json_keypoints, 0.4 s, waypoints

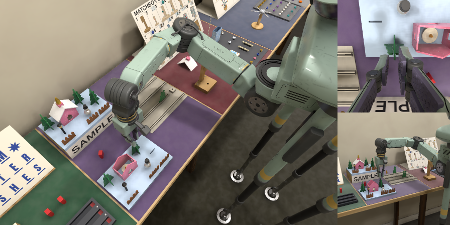R 589 295 117, 0 0 -100, 21 98 0, 14. Base. Camera 305 590 827, 25 -52 -82, -90 -44 0
{"arm": {"points": [589.3, 294.3, 237.3, 585.7, 278.1, 117.2, 592.7, 311.4, 117.3]}, "base": [0.0, 0.0, 0.000]}

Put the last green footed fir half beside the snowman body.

{"arm": {"points": [597.6, 254.4, 277.3, 589.8, 236.2, 157.3, 606.2, 272.7, 157.3]}, "base": [-0.1, -0.2, 0.000]}
